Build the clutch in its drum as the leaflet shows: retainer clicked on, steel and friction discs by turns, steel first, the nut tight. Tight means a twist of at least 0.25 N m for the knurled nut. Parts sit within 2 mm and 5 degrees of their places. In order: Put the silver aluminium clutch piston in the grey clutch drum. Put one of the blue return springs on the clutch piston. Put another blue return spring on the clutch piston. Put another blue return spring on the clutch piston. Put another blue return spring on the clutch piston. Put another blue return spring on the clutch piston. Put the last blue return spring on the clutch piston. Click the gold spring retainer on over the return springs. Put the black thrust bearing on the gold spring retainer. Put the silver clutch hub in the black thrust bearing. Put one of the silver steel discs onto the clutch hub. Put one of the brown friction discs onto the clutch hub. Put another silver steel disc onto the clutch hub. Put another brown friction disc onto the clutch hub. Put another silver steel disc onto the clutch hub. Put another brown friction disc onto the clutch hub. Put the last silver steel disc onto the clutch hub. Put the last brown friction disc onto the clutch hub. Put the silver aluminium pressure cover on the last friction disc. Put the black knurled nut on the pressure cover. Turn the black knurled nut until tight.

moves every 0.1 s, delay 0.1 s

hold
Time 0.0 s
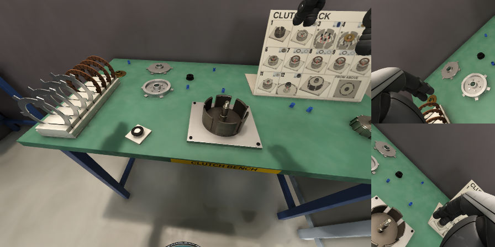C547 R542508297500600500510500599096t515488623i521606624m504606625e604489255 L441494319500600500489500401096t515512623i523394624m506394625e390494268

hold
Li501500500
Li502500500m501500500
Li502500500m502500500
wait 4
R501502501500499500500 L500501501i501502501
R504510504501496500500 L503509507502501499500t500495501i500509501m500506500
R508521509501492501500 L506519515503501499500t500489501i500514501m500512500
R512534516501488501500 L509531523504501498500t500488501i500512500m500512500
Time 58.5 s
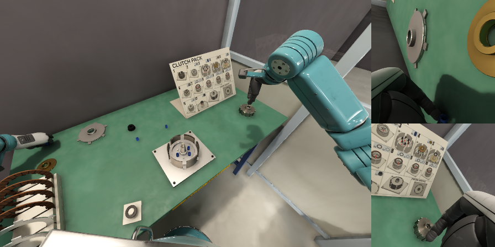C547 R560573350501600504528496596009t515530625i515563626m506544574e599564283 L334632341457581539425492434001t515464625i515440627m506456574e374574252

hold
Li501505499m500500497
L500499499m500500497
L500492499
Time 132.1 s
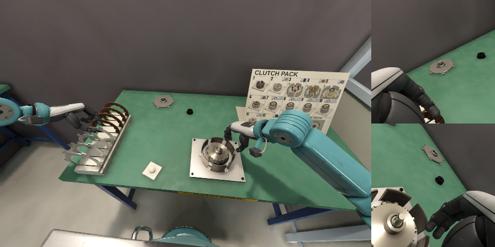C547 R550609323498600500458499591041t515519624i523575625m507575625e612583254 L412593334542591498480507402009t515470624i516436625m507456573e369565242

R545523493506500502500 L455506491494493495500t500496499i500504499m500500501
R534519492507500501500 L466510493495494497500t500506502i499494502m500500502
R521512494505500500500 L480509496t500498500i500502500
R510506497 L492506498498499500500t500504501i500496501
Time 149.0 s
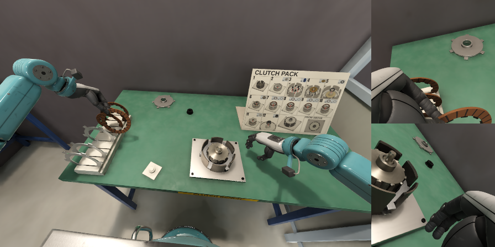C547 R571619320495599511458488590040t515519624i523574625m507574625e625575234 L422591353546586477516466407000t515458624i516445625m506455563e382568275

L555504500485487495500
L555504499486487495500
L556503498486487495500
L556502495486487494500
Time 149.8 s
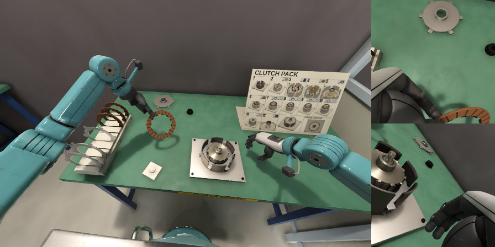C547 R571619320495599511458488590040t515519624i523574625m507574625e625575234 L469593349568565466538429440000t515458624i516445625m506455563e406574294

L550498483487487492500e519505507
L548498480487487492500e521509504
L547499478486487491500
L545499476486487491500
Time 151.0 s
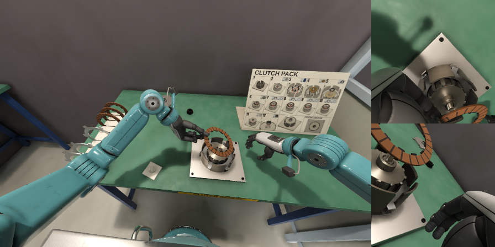C547 R571619320495599511458488590040t515519624i523574625m507574625e624575234 L518597324598517486518402508000t515459625i516445625m506455563e429593288

L503527497
L500520499
L499510500
hold
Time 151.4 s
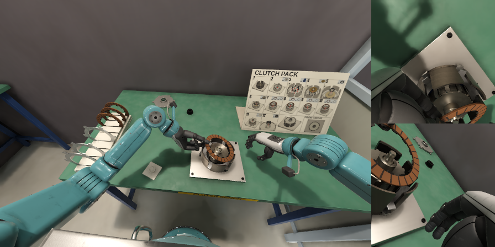C547 R571619320495599511458488590040t515519624i523574625m507574625e624575234 L519607322599512490513402514000t515459625i516446625m506455563e430599280

hold
hold
L500505500501499495500
L500511500502498490500
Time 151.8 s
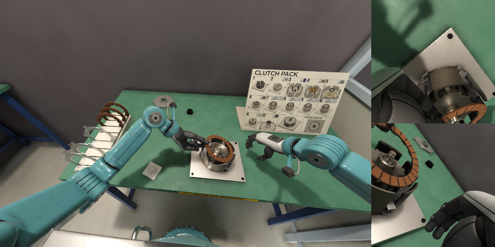C547 R571619320495599511458488590040t515519624i523574625m507574625e624576234 L519607323599512490513402514000t515459625i516446625m506455563e429600280

L499514499502498491500
L500513500502498493500
L501512500501499495500
L501512500500500497500
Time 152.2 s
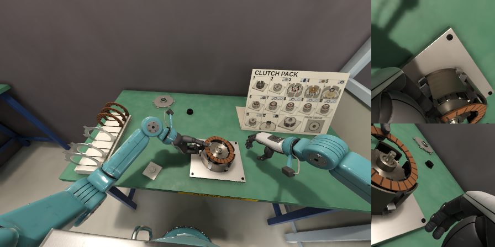C547 R571619320495599511458488590040t515519624i523574625m507574625e624576234 L519612323600500493501401511000t515459625i516446625m506455563e428603273

L500512500499500496500
L499512500499500495500
L499512500500500496500
L499511500500500498500
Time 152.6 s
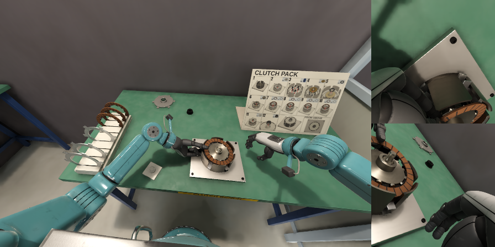C547 R571619320495599511458488590040t515519624i523574625m507574625e624576234 L519617323600494493495401512000t515459625i516446625m506455563e428605270

hold
L500503499t503485494i502511496
hold
hold
L500500500t501492498i501505498
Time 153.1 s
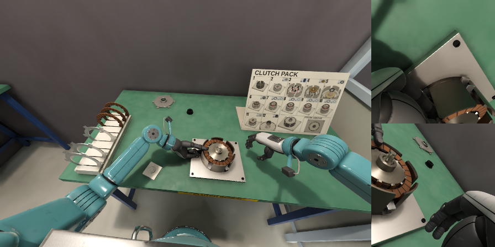C547 R571619320495599511458488590040t515519624i523574625m507574625e624575234 L519619323599493493494401512000t515460625i517447625m506455563e428606269

L499499500t500499500i499500500
Lt500501500i500499500
L499498500t500501500i500498500
L496497501501500502500t500502500i500498500
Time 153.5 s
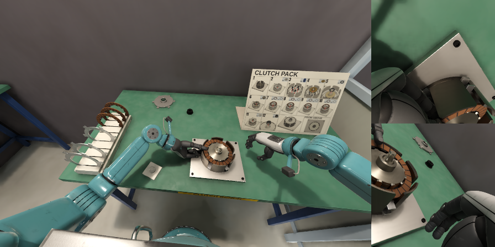C547 R571619320495599511458488590040t515519624i523574625m507574625e624576234 L519619323600493493494401512000t515461625i516445625m506455563e428606269

L493497501502501505500t500502500i499497500
L486498502503502510500t501509499i499491499m500501504
L480498503504502515500t500509499i499490500
L479495503504502513500m500501508
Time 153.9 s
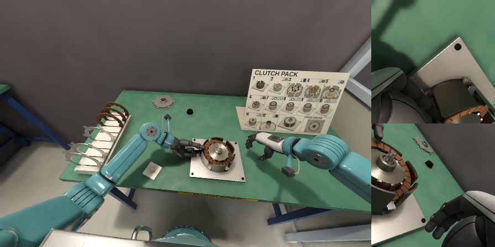C547 R571619320495599511458488590040t515519624i523574625m507574625e624576234 L516618323600501492502400510001t515465625i516441625m506456564e426604271

L481492502502501508500t500503500i500498501
L489495501m500499504
L496498501i500501500m500500502
Lm500500502
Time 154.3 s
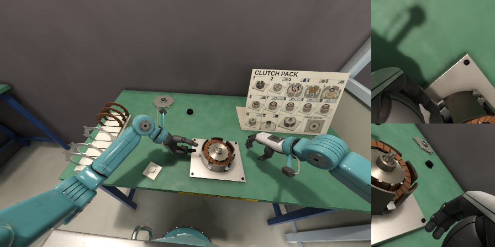C547 R571619320495599511458488590040t515519624i523574625m507574625e624575234 L508616324599514490515401506011t515472624i516434626m506457571e421601274

Lm500500502
Lm500500502
L504496499502501503500
L511489499504501509500
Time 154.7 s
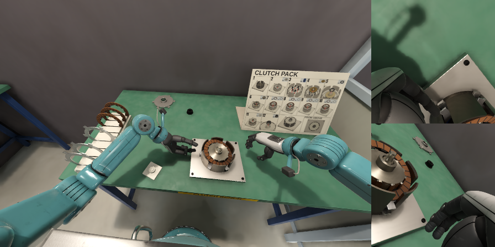C547 R571619320495599511458488590040t515519624i523574625m507574625e624576234 L508616324598515490515401506011t515472624i516434625m506457574e421601274

L517484499506501513500
L520484499506501514500
L520488499504501510500
L519494498502500505500
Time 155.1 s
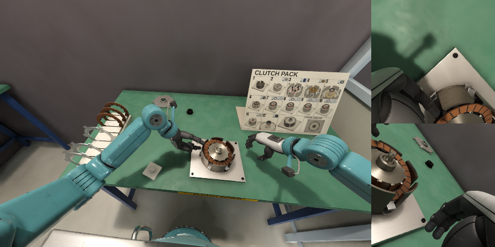C547 R571619320495599511458488590040t515519624i523574625m507574625e624576234 L515611323594532490532405498011t515472624i516434625m506457574e426598281

L514500498
L507504499
L502506500
L499506500
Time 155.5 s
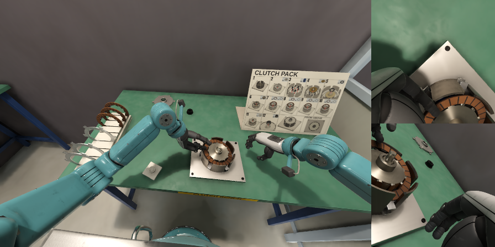C547 R571619320495599511458488590040t515519624i523574625m507574625e624576234 L520611323594534491534406497011t515472624i516435625m506457574e432597284

L498505500
hold
Li499498500
Li499497501
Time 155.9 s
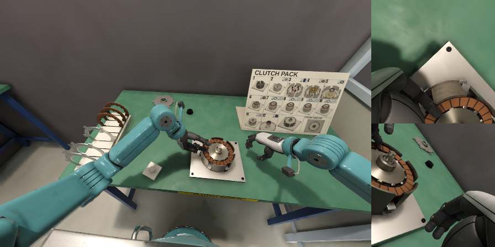C547 R571619320495599511458488590040t515519624i523574625m507574625e624576234 L520613323594534491534406497010t515472624i516437625m506457574e431597283

hold
Li499496501
hold
L500499500
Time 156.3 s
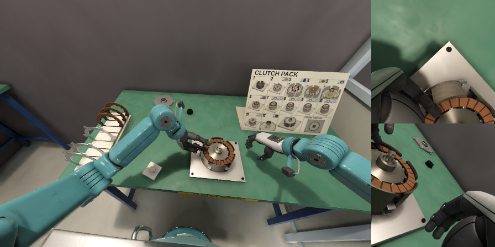C547 R571619320495599511458488590040t515519624i523574625m507574625e624576234 L519613323594534491534406497011t515472624i515435626m506457574e431597283

L497496500
L493492501
L486492501i500500499
L481494502i500501500
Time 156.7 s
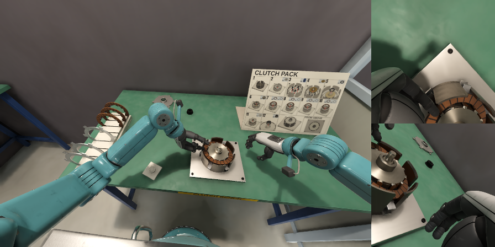C547 R571619320495599511458488590040t515519624i523574625m507574625e624575234 L517611323594534491534406497012t515472624i515433626m506457574e430597283

L480497502i500501500
L483497501
L490498501
hold
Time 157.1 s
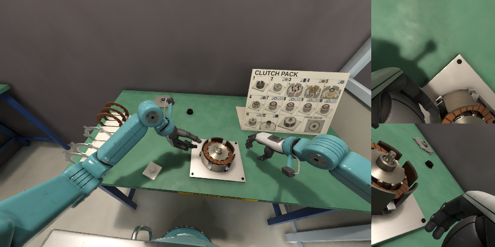C547 R571619320495599511458488590040t515519624i523574625m507574625e624575234 L510609324594534491534406497011t515472624i515434626m506457574e425597283

hold
L501501499504507497500t500497500i500504500
L501501497507513493500t500495500i501506500
L502501497509515491500t500495500i501506500
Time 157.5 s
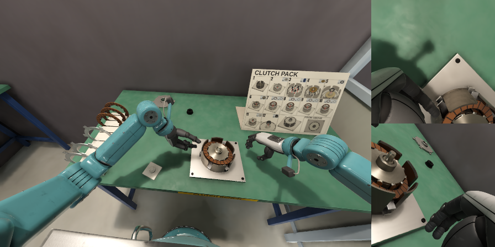C547 R571619320495599511458488590040t515519624i523574625m507574625e624575234 L510609324594532486531405492009t515470624i515436626m506457574e424596282

L503500497509515490500t500495500i501507500
L503500497510515490500t500495500i501506500
L502500496510515491500t500495500i501506500
L502500496510514491500t500495500i501506499
